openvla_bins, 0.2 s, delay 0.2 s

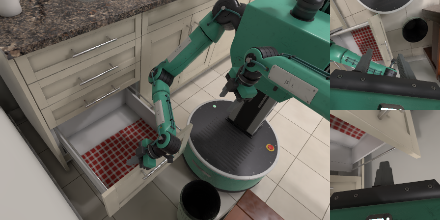R -145 218 926, -77 45 46, 12 80 -59, 0. L 224 -31 804, -25 55 80, 27 83 -49, 55. Camera 1353, 11 -64 -76

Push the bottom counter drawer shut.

133 145 117 154 119 129 0 128 128 128 128 128 128 128
